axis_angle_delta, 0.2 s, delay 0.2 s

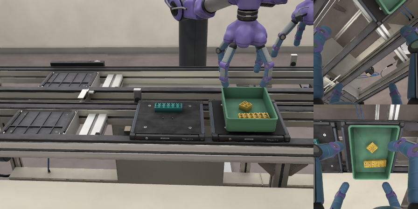R 753 -179 182, 0 0 -100, 93 36 0, 139, tips 0 -79 179, 79 0 179, 0 79 179, -80 0 179. L 732 87 210, 0 0 -100, -37 -93 0, 195, tips 0 110 179, 110 0 179, 0 -110 179, -110 0 179. Camera 1652 -776 652, -83 28 -48, 34 94 -3

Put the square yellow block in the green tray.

right position: 0.2 -0.9 1.7; rotation: 0.01 0.99 0.11 0.1; gripper: 13.9; thumb: 0.0 -0.1 0.0; index: 0.1 0.0 0.0; middle: 0.0 0.1 0.0; ring: 0.0 0.0 0.0
